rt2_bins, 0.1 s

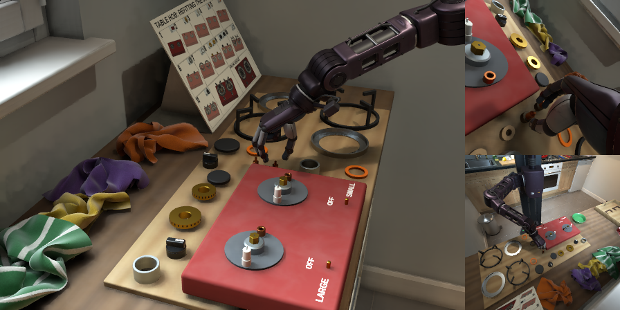R 591 -95 63, 0 0 -100, 84 55 0, 27, tips 13 20 104, 20 59 105, 5 59 105, -9 34 55, -18 32 50. Base. Camera 201 756 586, 44 -76 -49, -87 -50 0

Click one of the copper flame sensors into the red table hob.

0 128 128 124 128 128 128 171 128 128 128 128 128 128 128 128 128 128 128 128 128 128 128 128 128 128
